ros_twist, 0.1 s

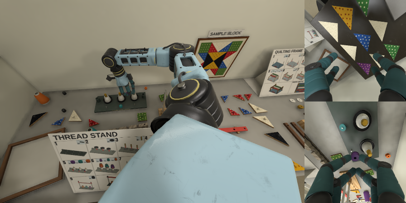R 409 -430 119, -25 -6 -97, 31 -95 -2, 15, tips 18 -15 131, 19 15 131, -19 7 131, -19 -4 131. L 434 315 313, 0 0 -100, 13 99 0, 80, tips 18 48 131, 19 -48 131, -19 -49 131, -19 48 131. Base. Head -64 52. Camera 87 -68 634, 27 -55 -79, -90 -44 0

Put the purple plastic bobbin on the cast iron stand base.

right_twist: {linear: {x: -0.034, y: 0.017, z: -0.008}, angular: {x: -0.01, y: 0.00, z: -0.69}}
right_gripper: {position: 0.000}
right_thumb: {thumb_x: 0.000, thumb_y: 0.000, thumb_z: 0.000}
right_index: {index_x: 0.000, index_y: 0.000, index_z: 0.000}
right_middle: {middle_x: 0.000, middle_y: 0.000, middle_z: 0.000}
right_ring: {ring_x: 0.000, ring_y: 0.000, ring_z: 0.000}
left_twist: {linear: {x: 0.000, y: 0.000, z: 0.000}, angular: {x: 0.00, y: 0.00, z: 0.00}}
left_gripper: {position: 0.081}
left_thumb: {thumb_x: 0.000, thumb_y: 0.000, thumb_z: 0.000}
left_index: {index_x: 0.000, index_y: 0.000, index_z: 0.000}
left_middle: {middle_x: 0.000, middle_y: 0.000, middle_z: 0.000}
left_ring: {ring_x: 0.000, ring_y: 0.000, ring_z: 0.000}
cmd_vel: {linear: {x: 0.000, y: 0.000}, angular: {z: 0.00}}
head: {pan: 0.00, tilt: 0.00}
